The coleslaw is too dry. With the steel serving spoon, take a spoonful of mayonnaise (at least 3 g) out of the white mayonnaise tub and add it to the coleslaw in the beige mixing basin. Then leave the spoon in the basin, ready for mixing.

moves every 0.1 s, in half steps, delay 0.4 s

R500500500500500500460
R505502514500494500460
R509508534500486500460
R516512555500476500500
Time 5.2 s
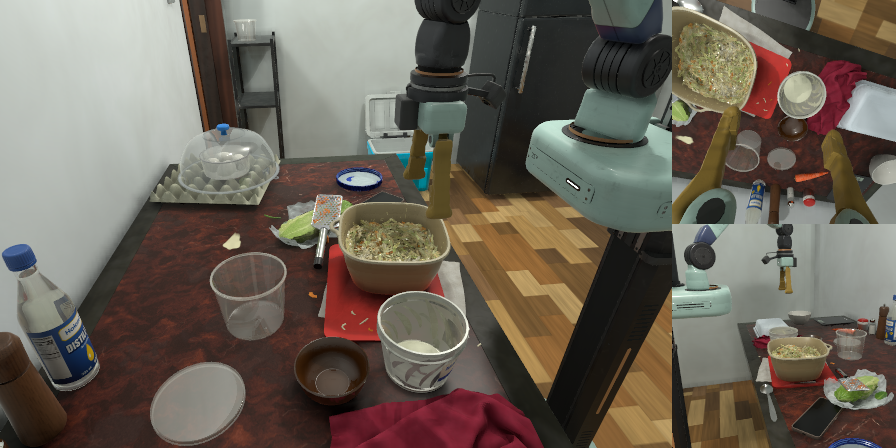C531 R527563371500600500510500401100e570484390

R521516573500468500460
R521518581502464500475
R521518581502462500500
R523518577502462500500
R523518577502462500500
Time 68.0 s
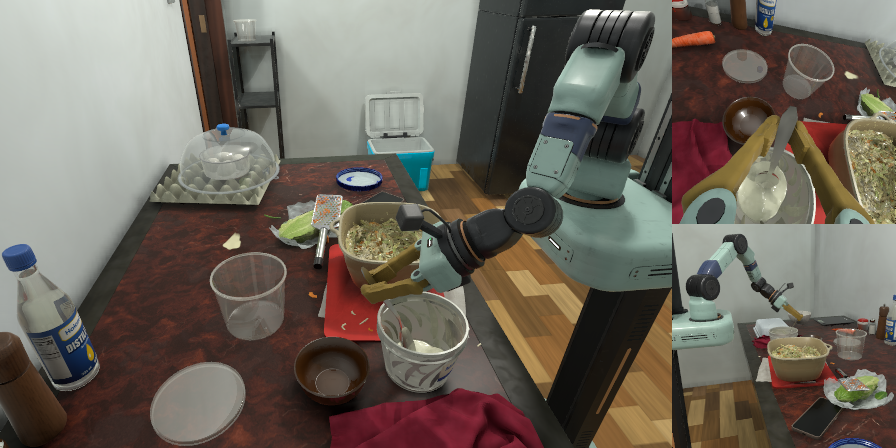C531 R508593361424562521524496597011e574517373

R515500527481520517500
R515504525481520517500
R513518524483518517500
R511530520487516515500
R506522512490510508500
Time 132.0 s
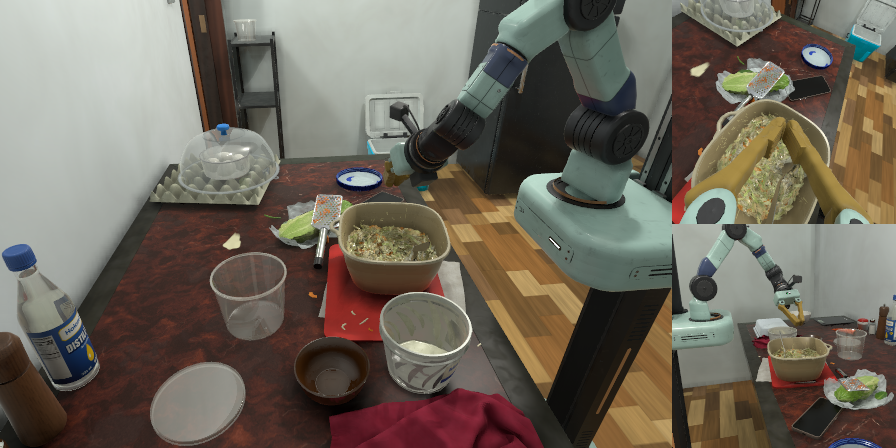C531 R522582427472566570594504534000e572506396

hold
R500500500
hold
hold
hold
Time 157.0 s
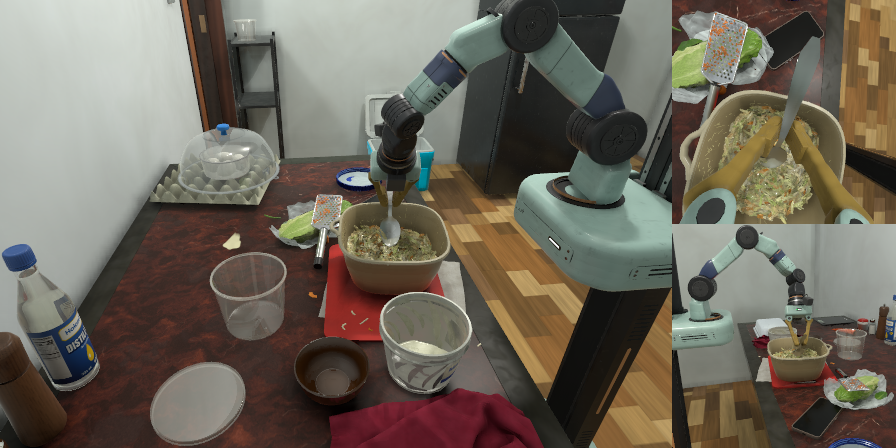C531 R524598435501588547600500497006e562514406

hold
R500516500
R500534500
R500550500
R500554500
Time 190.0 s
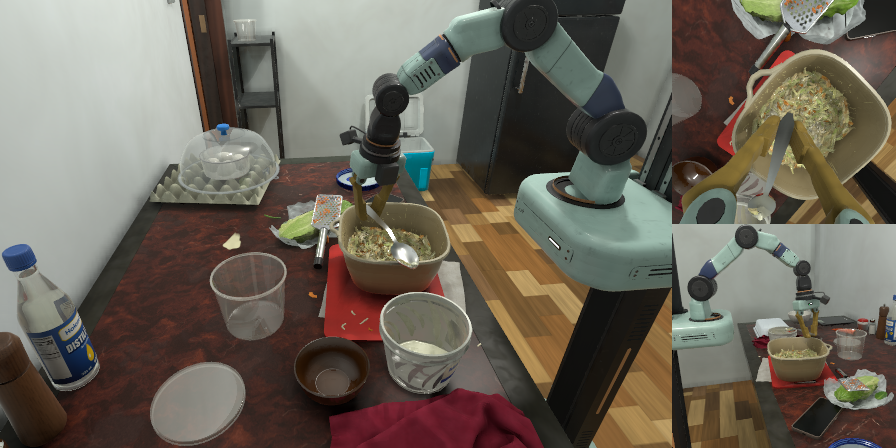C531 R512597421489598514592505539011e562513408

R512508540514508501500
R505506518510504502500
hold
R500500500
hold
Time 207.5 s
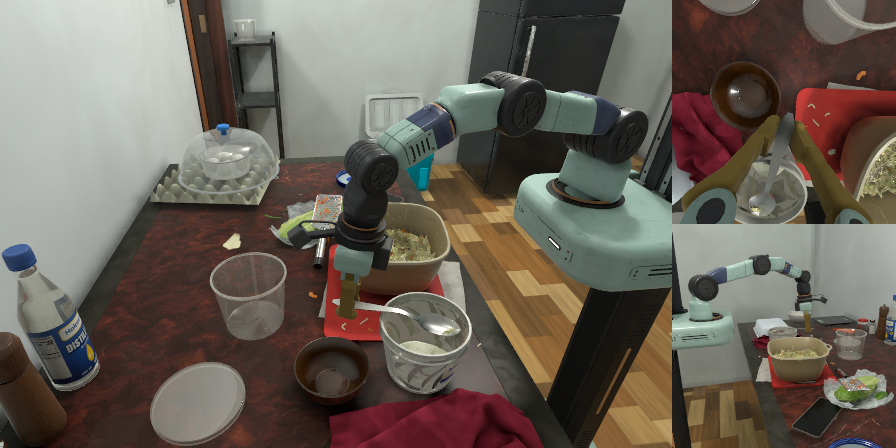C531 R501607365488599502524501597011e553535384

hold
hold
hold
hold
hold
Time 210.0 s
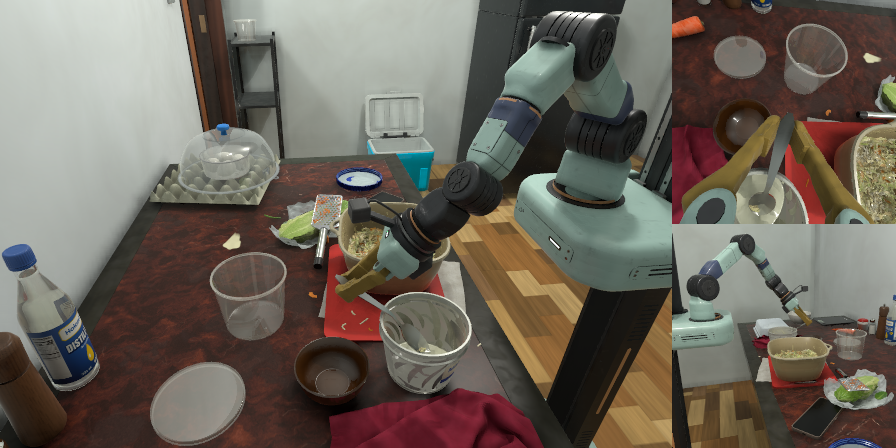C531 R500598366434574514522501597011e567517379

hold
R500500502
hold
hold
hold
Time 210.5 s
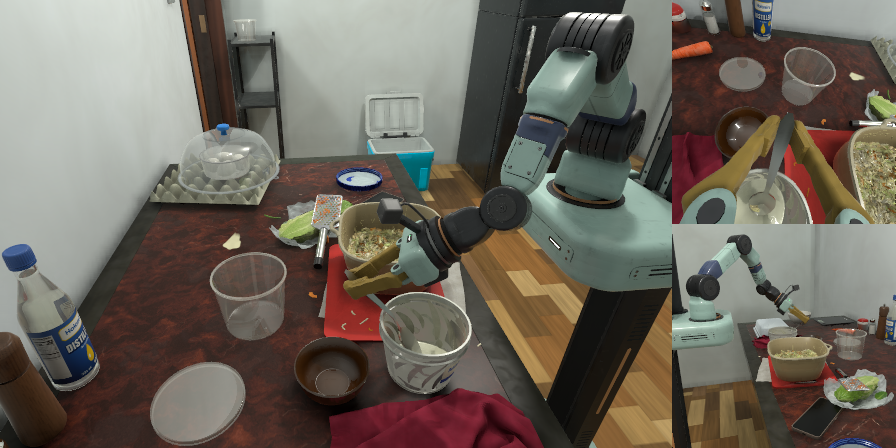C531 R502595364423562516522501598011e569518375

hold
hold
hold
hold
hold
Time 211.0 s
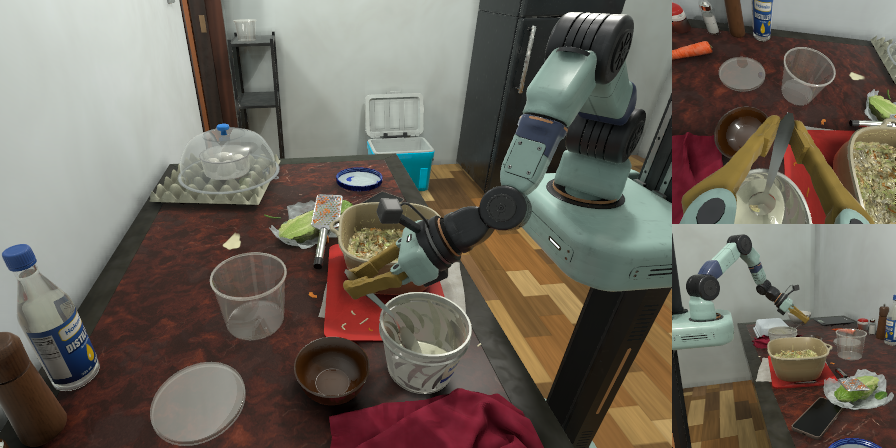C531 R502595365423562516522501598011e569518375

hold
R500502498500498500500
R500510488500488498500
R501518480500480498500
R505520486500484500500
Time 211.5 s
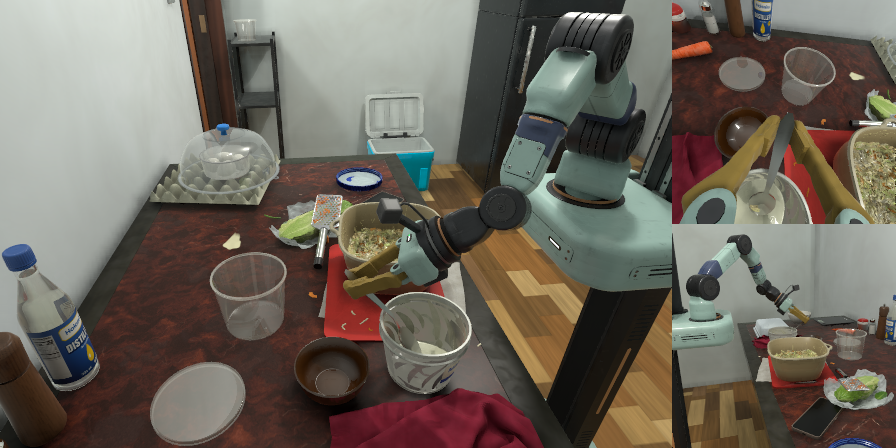C531 R502595365423562516522501598011e569518375

R508520494500494500500
R498516500500500492500
R482516505499500480500
R472518507497500472500
R468518505495500470500
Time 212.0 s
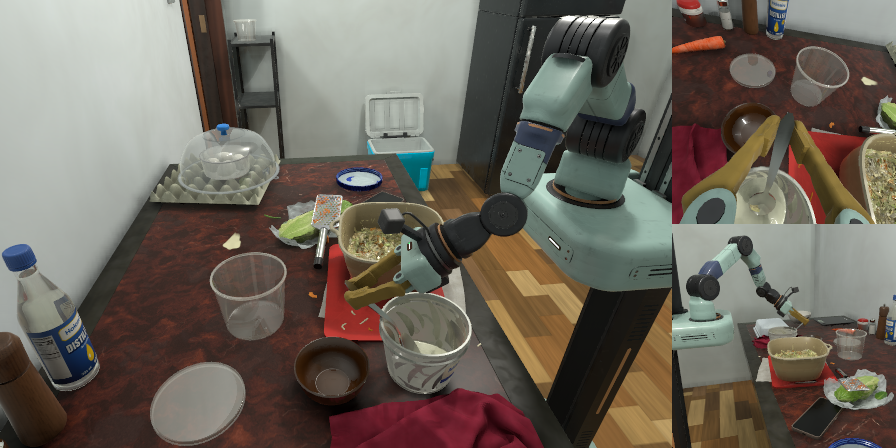C531 R502598362422562509512501599011e569519375

R470518503495500472500
R476518501497500472500
R490516498497498476500
R506514496497498482500
R514512497497500486500
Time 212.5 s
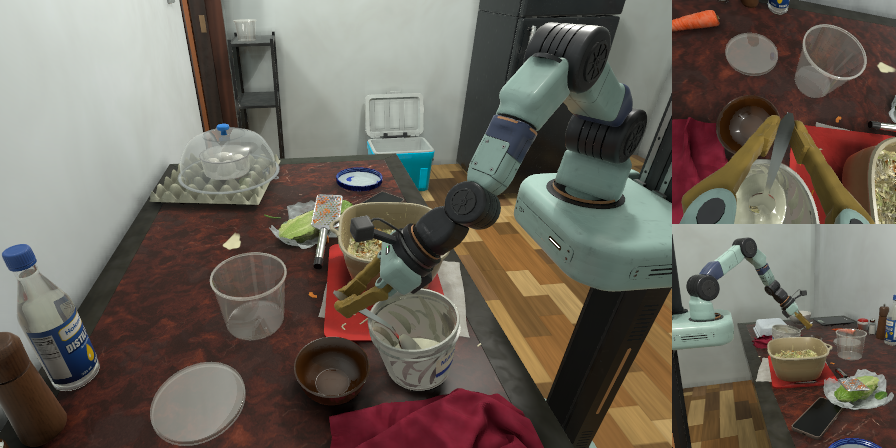C531 R497604363437577507513501599011e563522379

R518512499497500486500
R518510499497500486500
R516510499497500486500
R510506500
hold
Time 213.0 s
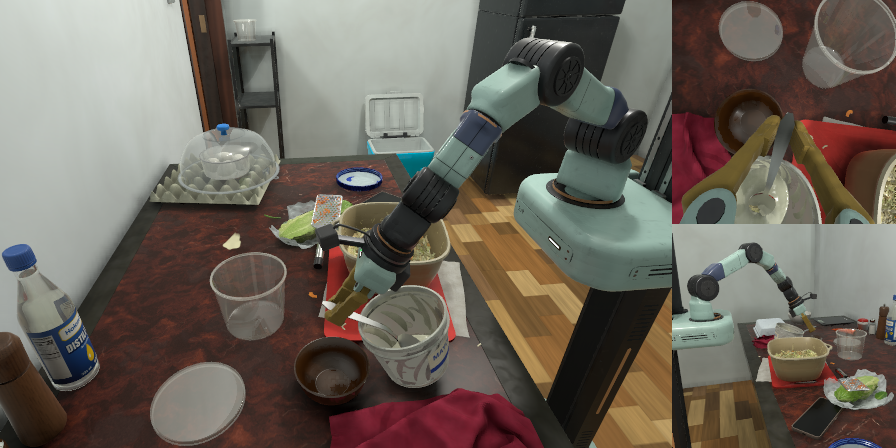C531 R496607362451587505513501599011e560525380

hold
hold
hold
hold
R492500502502500492500
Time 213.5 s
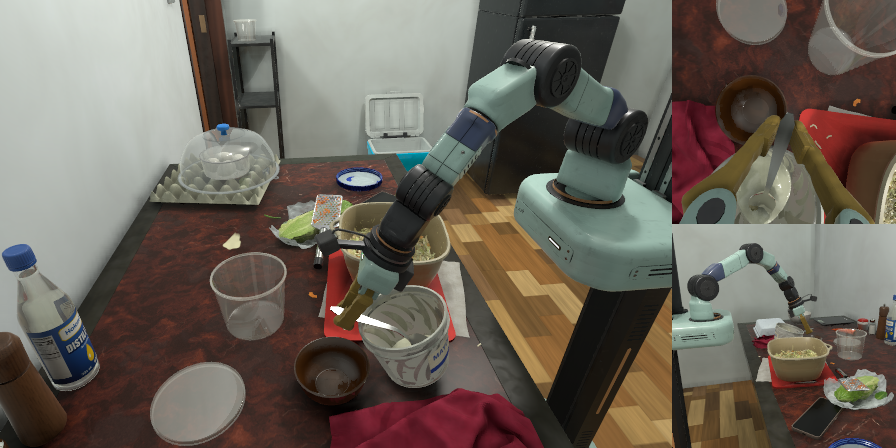C531 R499609362458591503513502599011e559525380

R488502502499500484500
R486504503497500478500
R486506503495500476500
R494502500495498480500
R502496498498498488500
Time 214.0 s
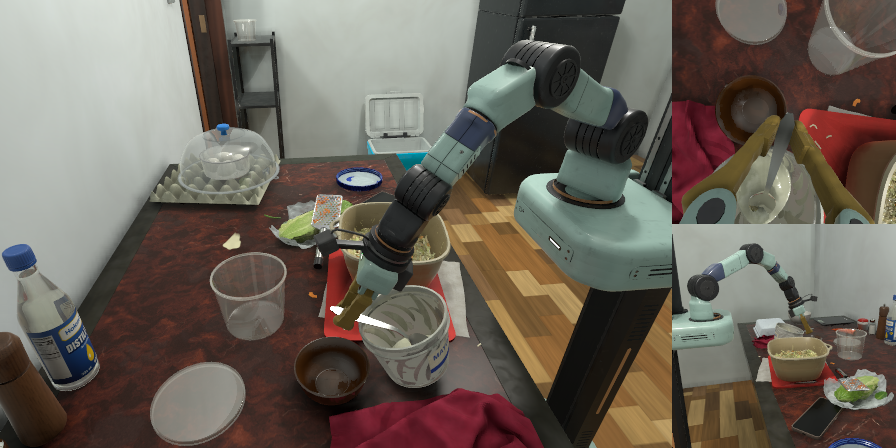C531 R499609362460592504513501599011e559526381

R508492498
R512494500500500498500
R514494499
R514494499500502498500
R508496506500506494500
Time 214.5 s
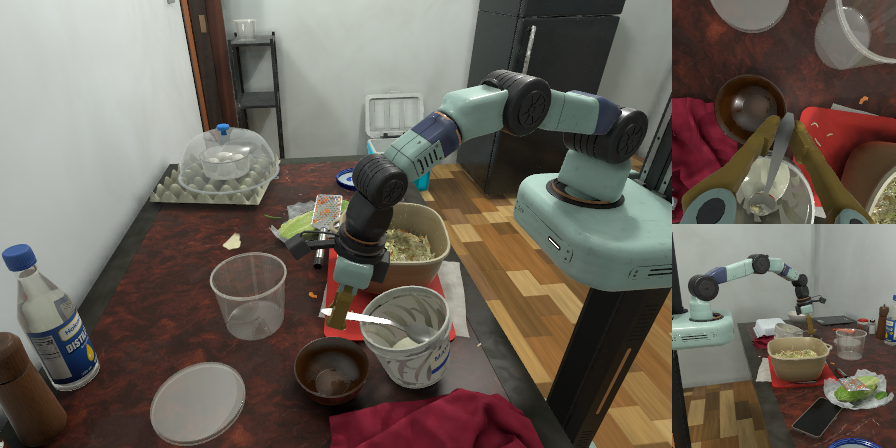C531 R497609362477597501512502599011e554534382

R502498512500512490500
R503498516498518490500
R505496520498520492500
R509494520498520492500
R511494518498520492500
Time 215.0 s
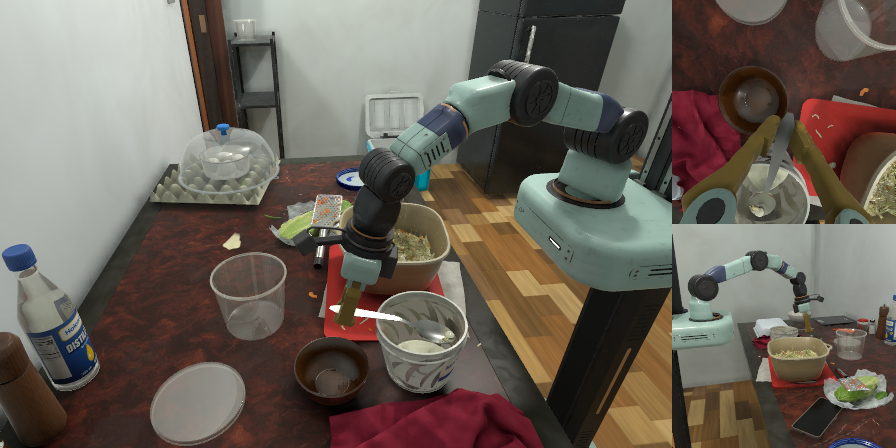C531 R500608363480598501516502599011e554533383

R506496512
R502498506500504498500
hold
R502500500
hold
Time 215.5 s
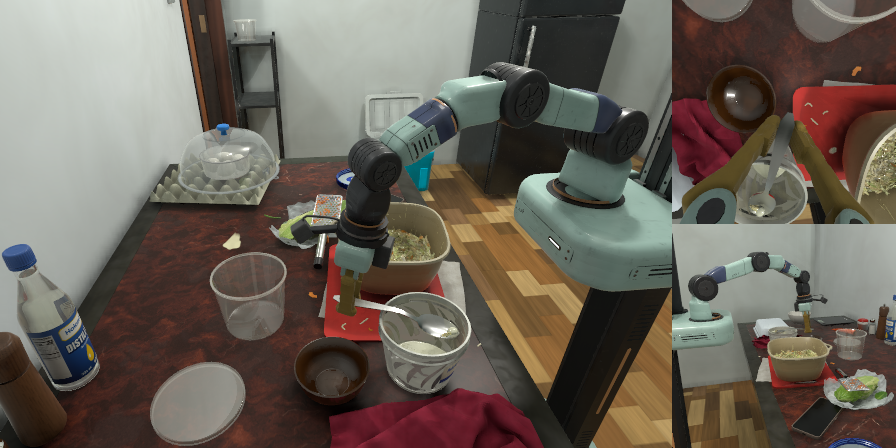C531 R501607367487599501532503595011e553533385

hold
R500500500
hold
hold
hold
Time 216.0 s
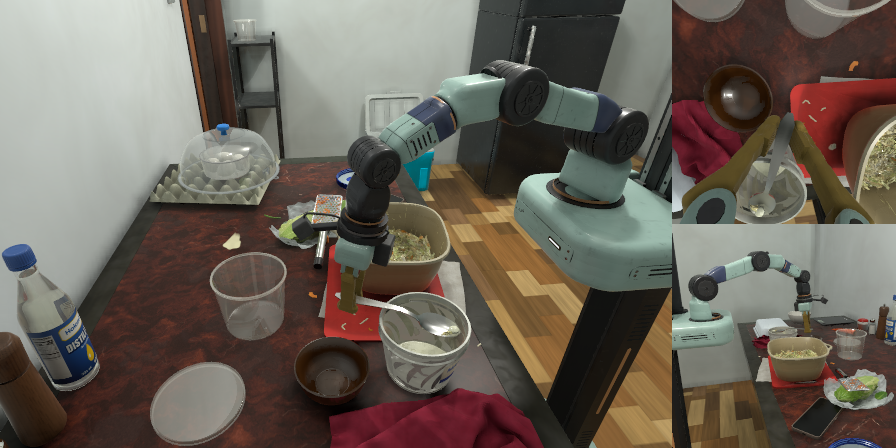C531 R502607368488599502533502594011e553532385

hold
hold
hold
R493488514500510500500
R487476531500518502500
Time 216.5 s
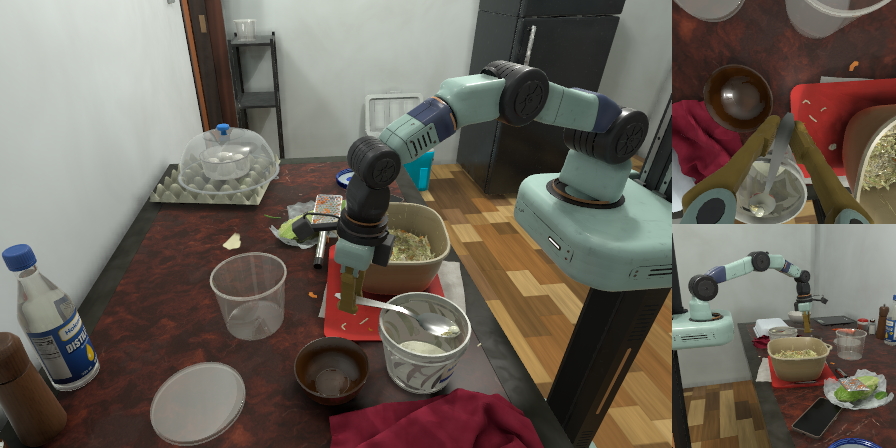C531 R502607368488599502533502594011e553532385

R484470545500526502500
R484470557502534502500
R490472560502536502500
R498480560502536502500
R506486564502536500500
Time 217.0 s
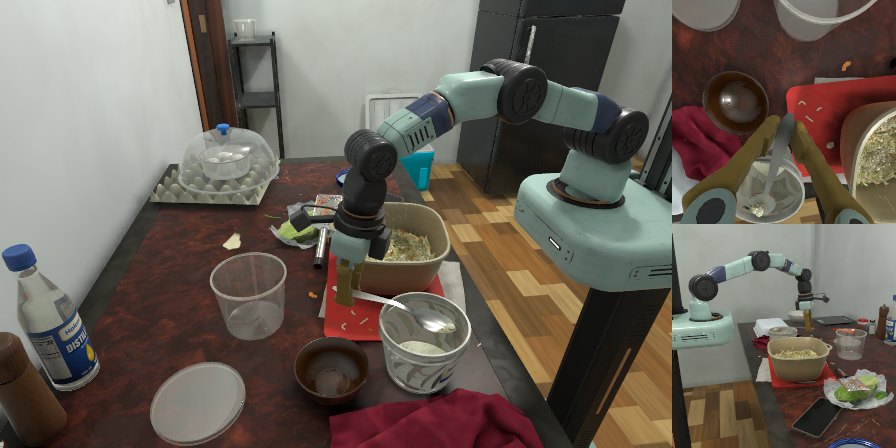C531 R500604371488599502539503592011e553531387

R513490572502536500500
R519492583502534500500
R526494593502530500500
R528494597502528500500
R528496599502524500500
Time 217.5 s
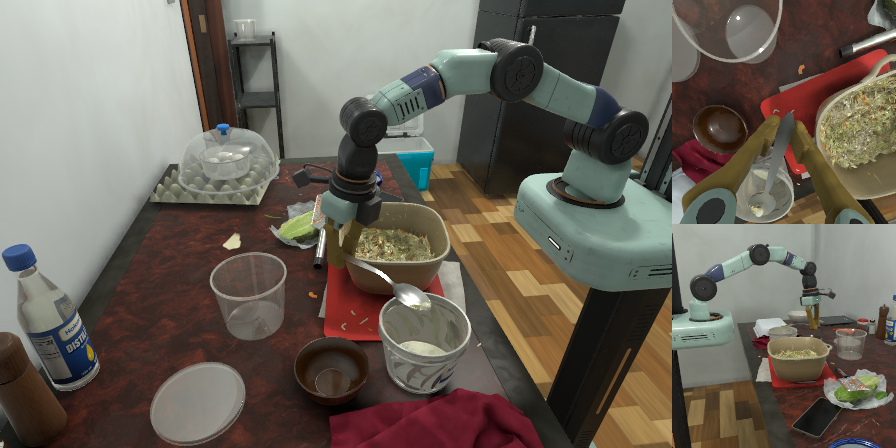C531 R499598386488599507567503575011e554526393

R530496599504522500500
R530498597504520500500
R530498597504520500500
R532498597504520500500
R534500597506522500500
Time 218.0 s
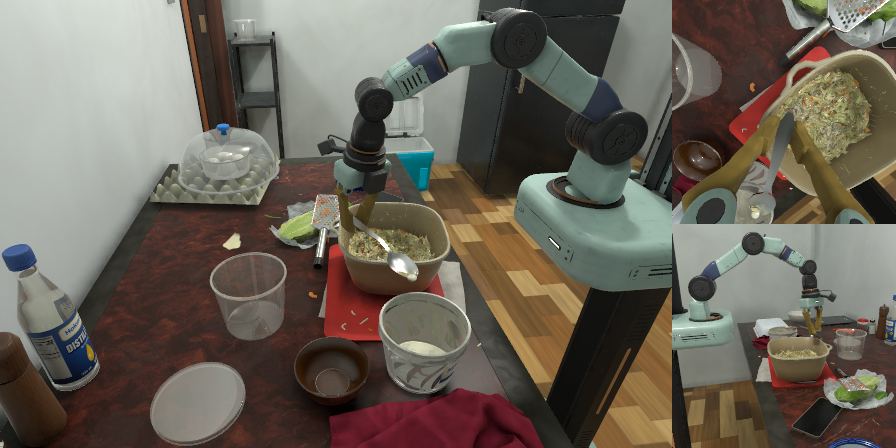C531 R505597411489599510584504554011e558518405

R532502593508522500500
R527508567508520502500
R519512537510516502500
R509508516
hold
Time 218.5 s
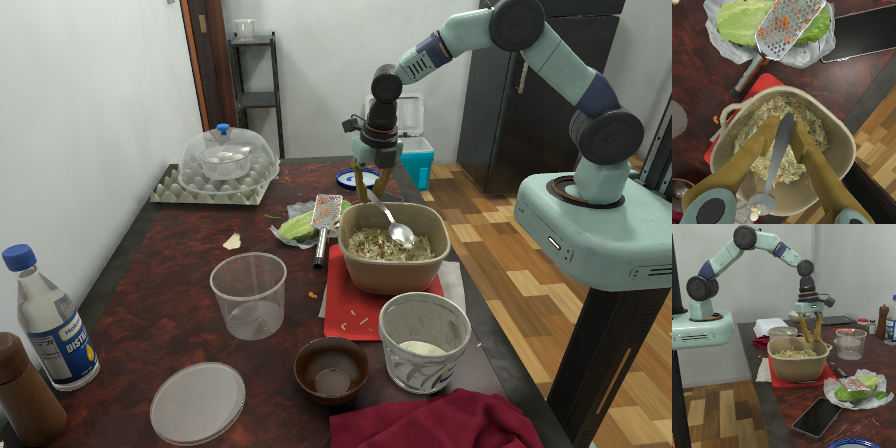C531 R514596436491599514593504536011e563514416

R500500500
hold
hold
hold
hold
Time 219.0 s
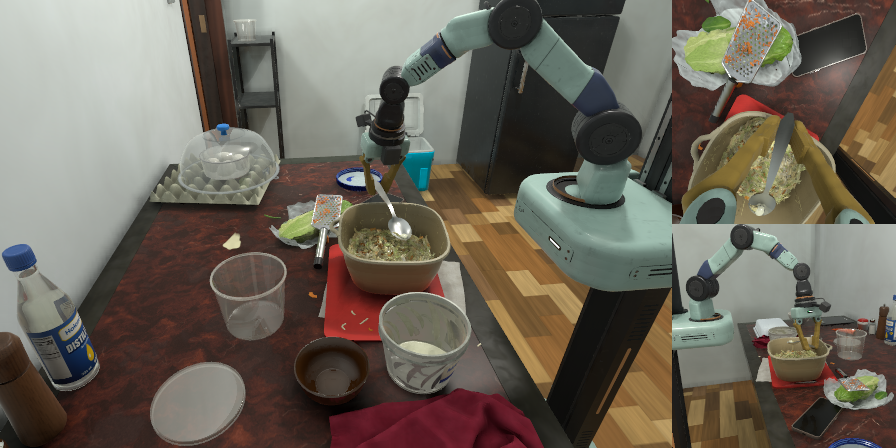C531 R518598446492597521597503526011e564514419

hold
hold
hold
R502490498508500504500
R502480496518500505500
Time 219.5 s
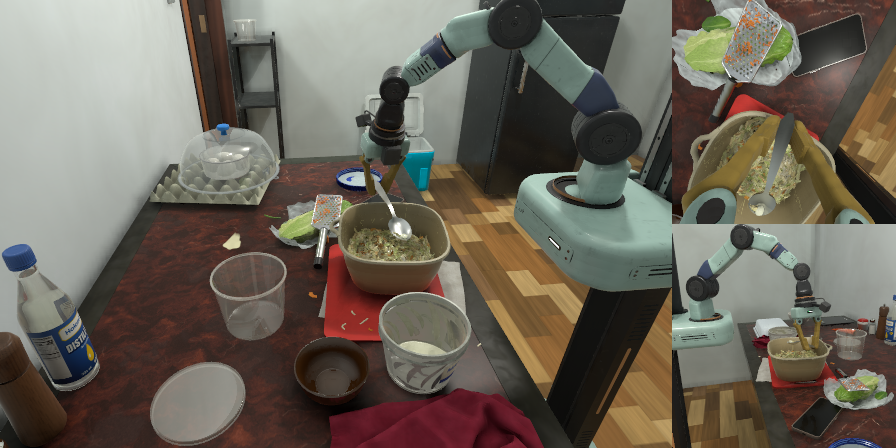C531 R518598446492597521597503526011e564514419

R502470492528500507500
R504464488534500509500
R505464482536500509500
R505466480536502509500
R505466480536502509500
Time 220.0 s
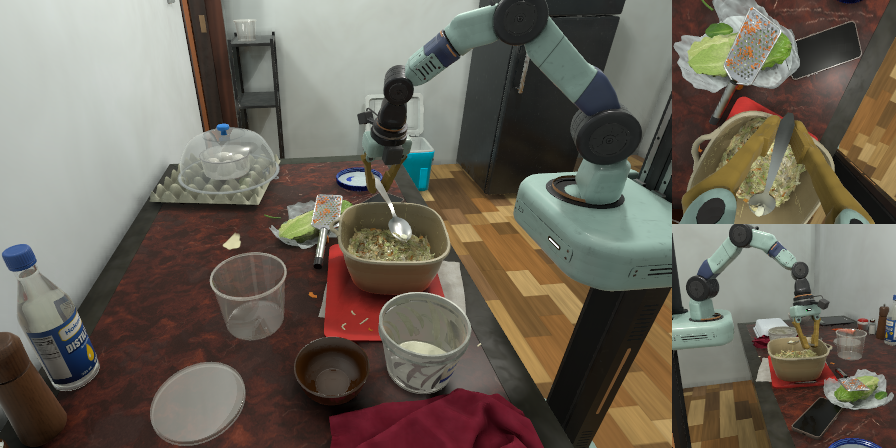C531 R518596446490596527597503526011e565512416

R505468478534500509500
R507470474534500509500
R507472470536500511500
R507474468536500511500
R507478468534500509500
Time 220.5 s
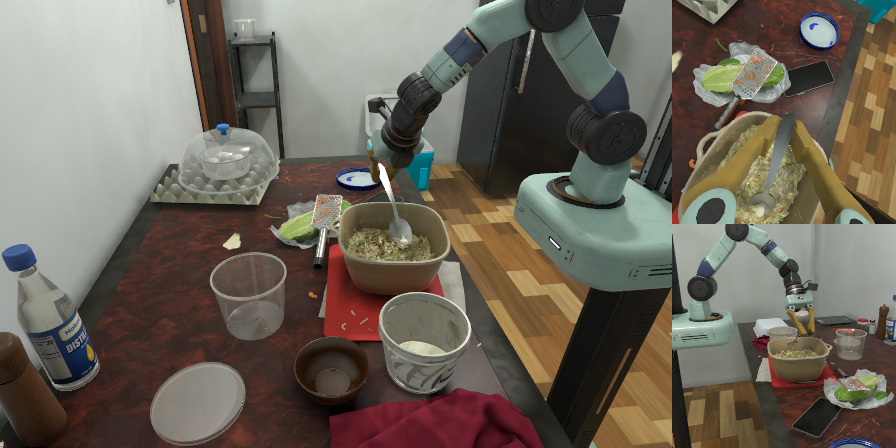C531 R519586441482578559596502527011e570507404

R507484472528502507500
R507490480520502505500
R504496490
R502498498502500500500
R500500502
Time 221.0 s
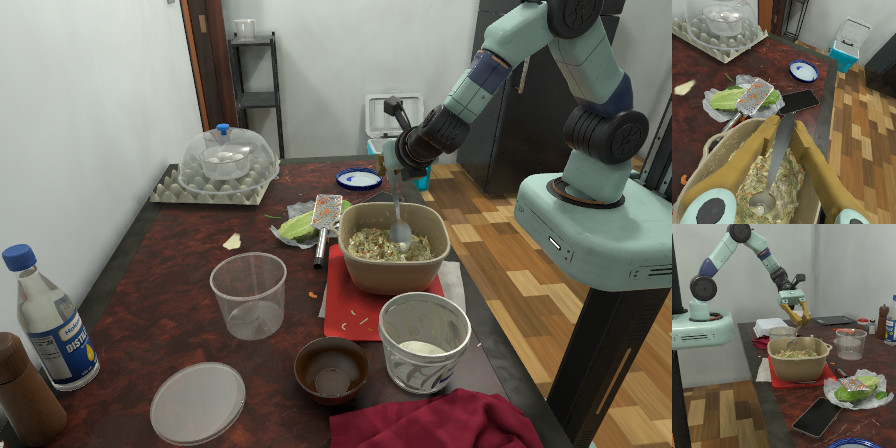C531 R521579433476556580596501528011e568509395

hold
hold
hold
hold
hold
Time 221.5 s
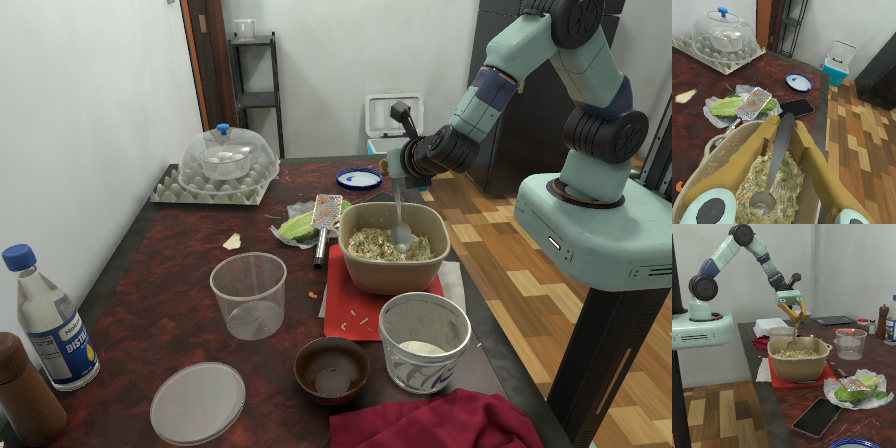C531 R522578430475547585596501527011e567511392

hold
hold
hold
hold
hold
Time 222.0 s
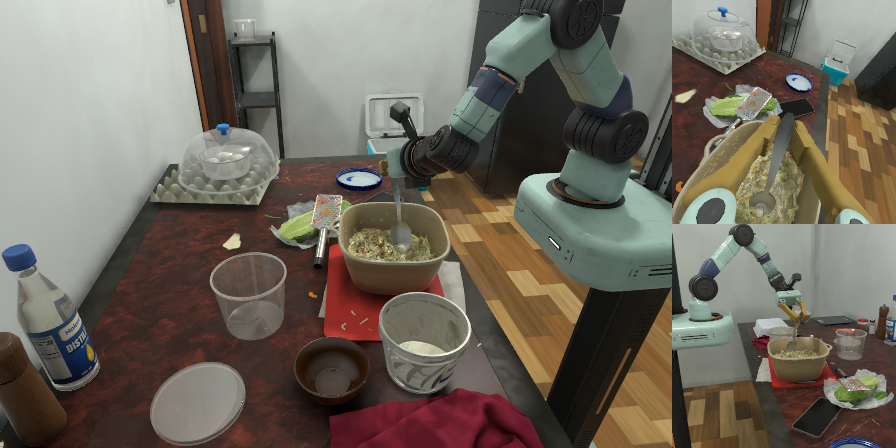C531 R522578430476547585596501527011e567511392

hold
hold
hold
hold
hold
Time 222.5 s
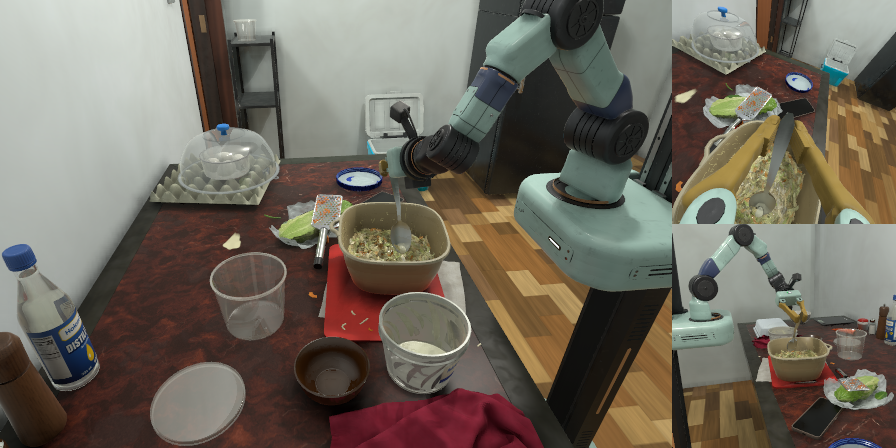C531 R522578430476547585596501527011e567511392

hold
hold
hold
hold
hold
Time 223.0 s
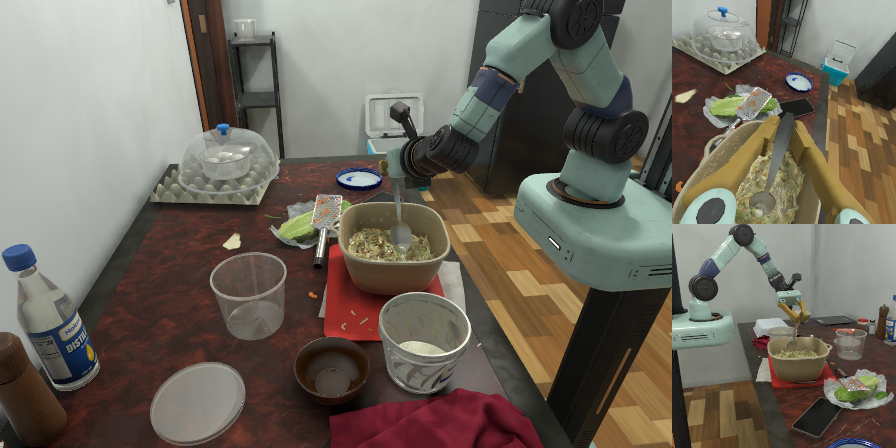C531 R522578430476547585596501527011e567511392

hold
hold
hold
hold
hold
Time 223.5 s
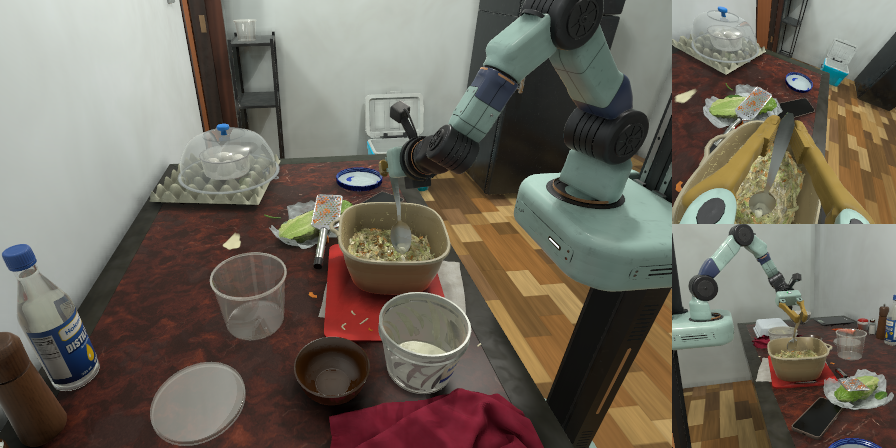C531 R522578430476547585596501527011e567511392

hold
hold
hold
hold
hold
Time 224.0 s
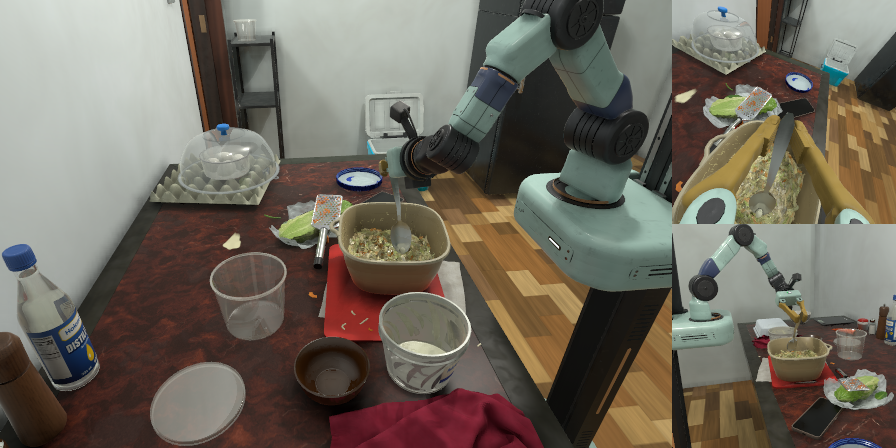C531 R522578430476547585596501527011e567511392

hold
hold
hold
hold
hold
